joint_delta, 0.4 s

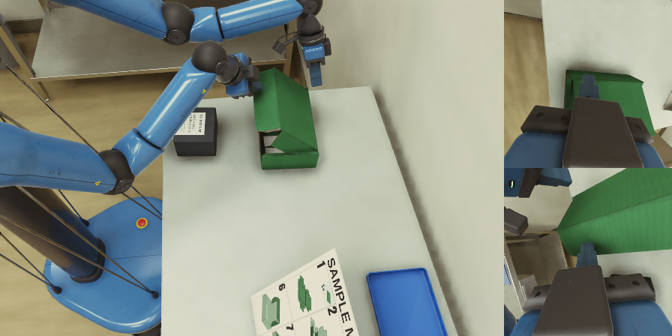R joints -38 24 98 -1 -85 46, 561 151 1052, 48 35 -80, -4 -91 -42, 0. L joints 4 48 53 16 -91 -4, 733 198 1008, 19 -27 -95, -6 -96 26, 0. Torso joints 747. Base. Camera 482 -560 1827, 5 51 -86, 100 -9 0

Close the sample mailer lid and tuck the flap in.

R499500499499501500501 L466518433494531528500 B500500500
